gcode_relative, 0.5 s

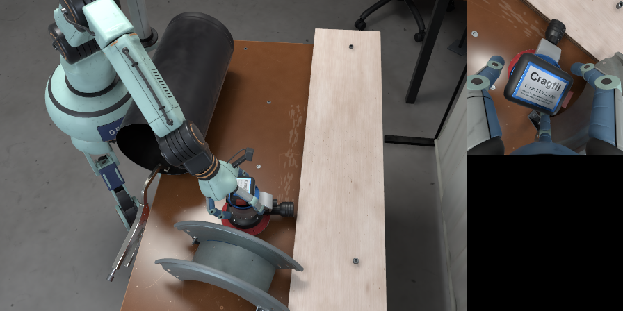R 615 86 88, 28 32 -91, 75 -66 0, 102, tips 0 -78 146, 47 27 147, -39 22 147. Camera 1111 -201 1065, -51 29 -81, 58 81 -8

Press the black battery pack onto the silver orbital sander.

G91 G1 X0.1 Y1.0 Z-9.7 A0.0 B0.0 C0.0 S102.3
